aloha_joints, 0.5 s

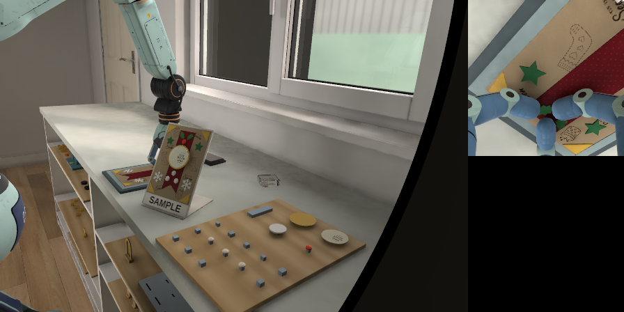R joints -16 41 105 -3 24 -89, 450 145 10, 2 3 -100, -29 96 2, 12, tips 0 -15 131, 13 8 130, -10 6 129. Torso joints 258. Base. Camera 60 -740 373, 55 78 -31, 83 -56 4
[-0.278, 0.717, 1.825, -0.044, 0.427, -1.553, 0.09, 0.000, -0.015, 0.131, 0.013, 0.008, 0.130, -0.010, 0.006, 0.129, 0.258, 0.000, 0.000, 0.000]

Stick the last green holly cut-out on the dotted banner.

[-0.279, 0.702, 1.834, -0.044, 0.435, -1.553, 0.13, 0.000, -0.017, 0.132, 0.015, 0.009, 0.133, -0.015, 0.009, 0.132, 0.258, 0.000, 0.000, 0.000]
